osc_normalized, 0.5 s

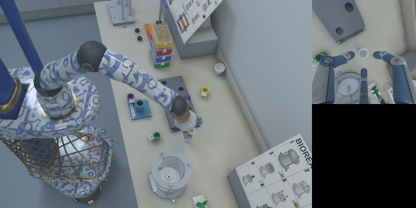R 642 -82 947, 34 15 -93, 76 -62 18, 52, tips 0 -34 146, 29 17 147, -29 17 147. Base. Camera 461 -628 2013, 2 52 -85, 100 6 6

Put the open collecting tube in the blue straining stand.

[0.051, 0.051, -0.163, 0.000, 0.000, 0.000, 0.28, 0.000, 0.000, 0.000, -0.008, -0.009, -0.001, 0.008, -0.009, -0.001, 0.000, 0.000, 0.000]
